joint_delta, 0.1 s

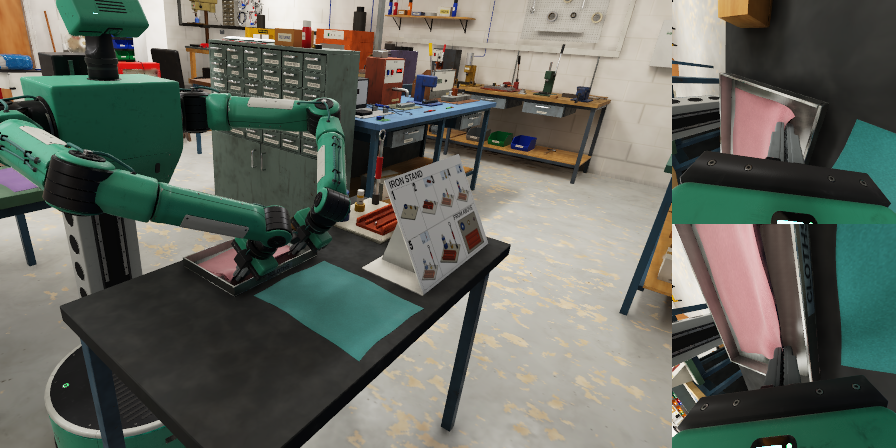R joints 88 3 -110 68 -53 88 148, 519 57 846, -58 -2 -81, 81 1 -58, 2. L joints 93 39 -117 88 119 -91 133, 517 254 848, -59 0 -81, 81 1 -59, 2. Torso joints 602. Base. Camera 1272 -530 1404, -57 72 -40, 77 64 6

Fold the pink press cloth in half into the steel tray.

R501501500503501500502499 L501502500504500500502498 B500500500
